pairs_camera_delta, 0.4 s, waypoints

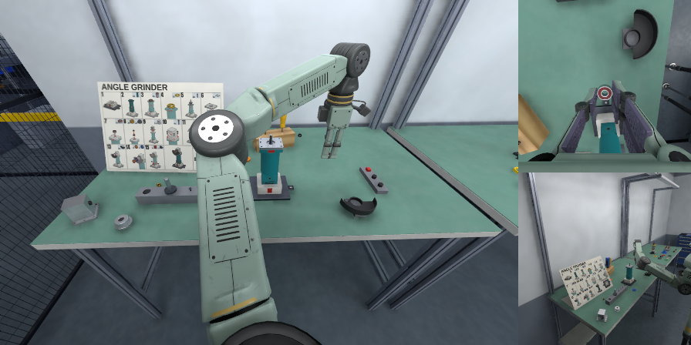R 217 -70 593, 3 79 61, -6 61 -79, 24. Base. Head 9 39. Camera 482, 0 -78 -63

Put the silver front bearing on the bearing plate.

position x=-130 y=-72 z=-54 rotation rx=+0.8 ry=-9.7 rz=-6.8 grip=-24 | base forward=+0 left=+0 turn_left=+0.0
